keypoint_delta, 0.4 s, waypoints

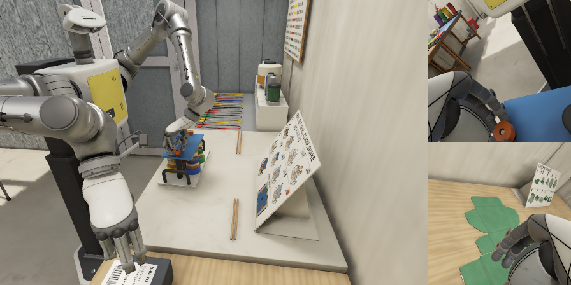R -161 365 288, 0 100 0, 45 0 -89, 40, tips 14 23 134, 26 79 135, 7 78 135, -11 44 71. L -157 441 795, 0 100 -1, 96 1 28, 18, tips 16 -32 133, 27 -68 135, 6 -66 134, -12 -47 61. Base. Camera 583, -1 46 89, 100 2 0

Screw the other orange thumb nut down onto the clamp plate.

R500500500498500504502500496t500500500i500500500r500500499 L500501502503500501494500499t500501500i500499500m500499500r500500500 B500500500
